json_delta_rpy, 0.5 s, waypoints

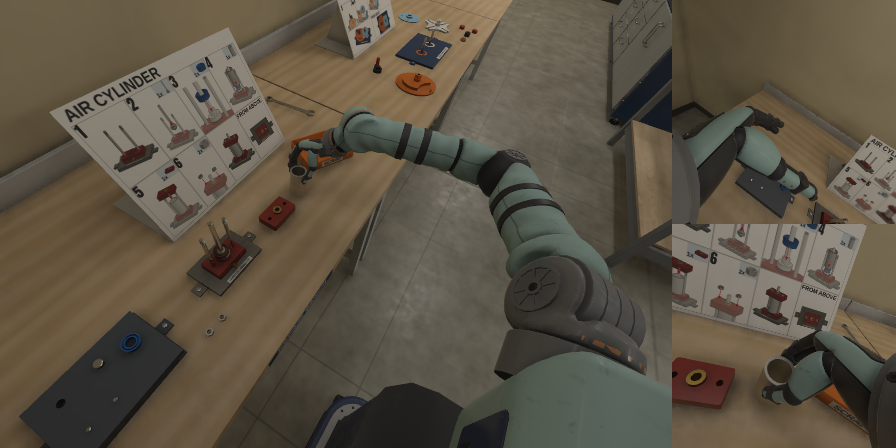R 566 -419 60, 13 41 -90, 95 -32 0, 34, tips 13 14 105, 17 61 105, 3 60 105. L 481 152 353, 52 -74 -43, -70 -66 27, 81, tips 13 10 103, 18 -89 104, 3 -89 105. Base. Camera 255 17 596, 24 -54 -81, -85 -52 10

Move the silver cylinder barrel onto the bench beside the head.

{"right": {"position": {"x": -0.1, "y": -0.1, "z": 0.4}, "grip": 0.52, "thumb": {"thumb_x": -0.2, "thumb_y": -4.4, "thumb_z": 0.1}, "index": {"index_x": 0.1, "index_y": 4.6, "index_z": 0.1}, "middle": {"middle_x": -0.1, "middle_y": 3.5, "middle_z": 0.2}}, "left": {"position": {"x": -0.1, "y": 0.1, "z": 0.0}}, "base": {"forward": 0.1, "left": -0.1, "turn_left": 0.0}}
